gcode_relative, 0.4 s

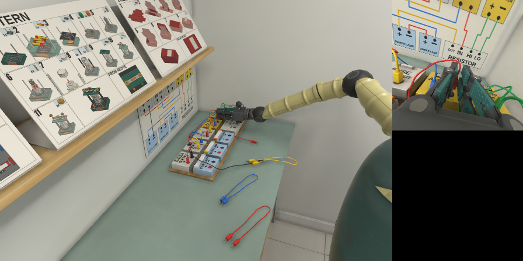R 1057 -353 920, 88 45 -12, 46 -89 0, 11. Base. Camera 14 616 1647, 69 -52 -51, -63 -77 -6

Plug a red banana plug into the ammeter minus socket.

G91 G1 X-1.1 Y-0.8 Z-1.8 A0.0 B0.0 C0.0 S0.3
